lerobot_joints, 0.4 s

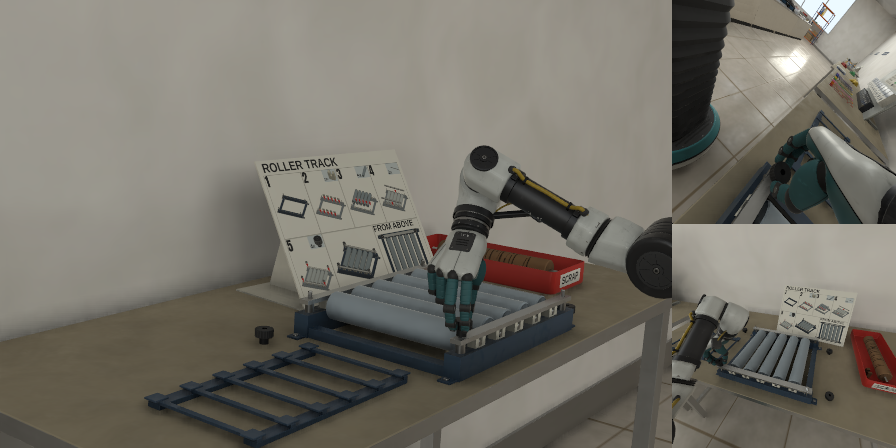R joints 35 17 79 55 -111 -77, 503 -250 91, 0 0 -100, 1 100 0, 22, tips 15 27 124, 25 64 125, 6 65 125, -10 40 60, -21 40 54. Torso joints 428. Base. Camera 90 1221 532, 39 -90 -19, -91 -40 5
{"j1.pos": 34.9, "j2.pos": 17.0, "j3.pos": 79.0, "j4.pos": 55.3, "j5.pos": -110.8, "j6.pos": -77.2, "grip.pos": 23, "thumb_x.pos": 15.5, "thumb_y.pos": 27.5, "thumb_z.pos": 124.0, "index_x.pos": 25.0, "index_y.pos": 64.4, "index_z.pos": 125.1, "middle_x.pos": 6.2, "middle_y.pos": 65.3, "middle_z.pos": 125.2, "ring_x.pos": -9.6, "ring_y.pos": 39.9, "ring_z.pos": 60.2, "little_x.pos": -20.6, "little_y.pos": 39.6, "little_z.pos": 54.2, "t1.pos": 428.0, "forward.pos": 0.0, "left.pos": 0.0, "turn_left.pos": 0.0}

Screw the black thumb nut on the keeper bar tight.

{"j1.pos": 33.4, "j2.pos": 17.7, "j3.pos": 81.2, "j4.pos": 56.0, "j5.pos": -109.2, "j6.pos": -74.0, "grip.pos": 8, "thumb_x.pos": 20.2, "thumb_y.pos": 66.0, "thumb_z.pos": 106.4, "index_x.pos": 21.0, "index_y.pos": 43.9, "index_z.pos": 117.2, "middle_x.pos": 5.3, "middle_y.pos": 44.7, "middle_z.pos": 116.0, "ring_x.pos": -9.6, "ring_y.pos": 41.5, "ring_z.pos": 56.3, "little_x.pos": -21.0, "little_y.pos": 40.7, "little_z.pos": 51.9, "t1.pos": 428.0, "forward.pos": -0.1, "left.pos": 0.1, "turn_left.pos": 0.0}
